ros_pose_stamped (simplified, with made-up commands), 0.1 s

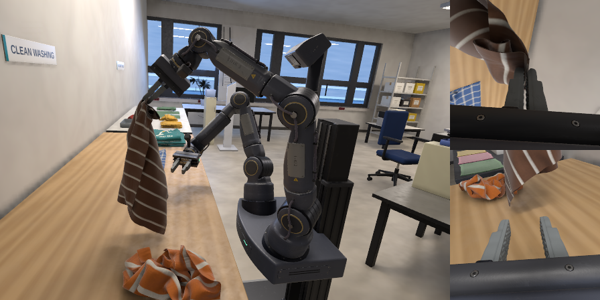R 429 -149 938, 38 90 -21, 92 -39 0, 36. L 525 58 1244, 68 -18 -71, 73 8 68, 3. Base. Camera 455 839 1318, -21 -94 -28, -98 19 7
right_pose: {position: {x: 0.4286, y: -0.1491, z: 0.9384}, orientation: {x: -0.647, y: -0.430, z: -0.526, w: 0.348}}
right_gripper: {position: 0.0361}
left_pose: {position: {x: 0.5250, y: 0.0583, z: 1.2443}, orientation: {x: 0.652, y: 0.657, z: 0.188, w: 0.329}}
left_gripper: {position: 0.0030}
base: {forward: 0.0000, left: 0.0000, turn_left: 0.000}

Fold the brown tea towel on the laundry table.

right_pose: {position: {x: 0.4287, y: -0.1474, z: 0.9388}, orientation: {x: -0.648, y: -0.427, z: -0.527, w: 0.346}}
left_pose: {position: {x: 0.5351, y: 0.0578, z: 1.2437}, orientation: {x: 0.594, y: 0.703, z: 0.157, w: 0.360}}
left_gripper: {position: 0.0000}
base: {forward: 0.0001, left: 0.0003, turn_left: 0.000}
